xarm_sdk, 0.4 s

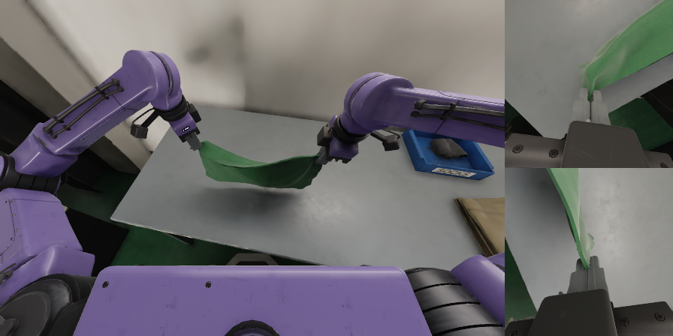R 396 -194 1072, 16 4 -99, 98 -16 15, 5. L 447 169 1074, 7 -8 -99, -82 -57 -2, 5. Base. Head 0 57. Camera 120 0 1453, 54 0 -84, 0 -100 0
right.set_servo_cartesian([395.6, -194.3, 1072.4, 171.5, -3.9, 81.3])
right.set_gripper_position(47)
left.set_servo_cartesian([447.4, 169.2, 1073.9, -179.1, -6.0, -55.5])
left.set_gripper_position(49)
base.move(0.0, 0.0, 0.0)
head.move(0.0, 57.3)

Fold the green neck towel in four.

right.set_servo_cartesian([393.2, -197.6, 1073.0, 172.6, -3.0, 82.1])
right.set_gripper_position(3)
left.set_servo_cartesian([446.2, 169.8, 1071.1, -179.2, -5.8, -55.8])
left.set_gripper_position(61)
base.move(0.1, 0.0, 0.0)
